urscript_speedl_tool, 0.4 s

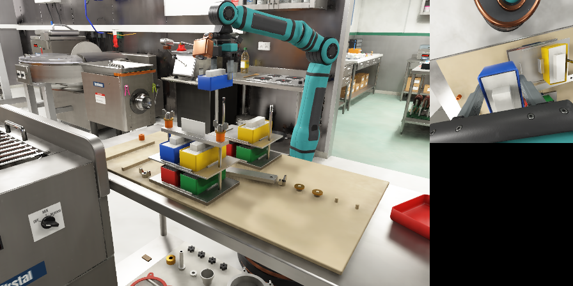R 29 170 1227, 0 100 0, 79 0 -61, 63. Base. Camera 465, 0 34 94, 100 -1 0

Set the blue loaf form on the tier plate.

speedl(in_tool([-0.018, 0.204, 0.038, 0.00, 0.00, 0.00]), a=5)
rq_move(131)
set_base([0.000, 0.000, 0.000])
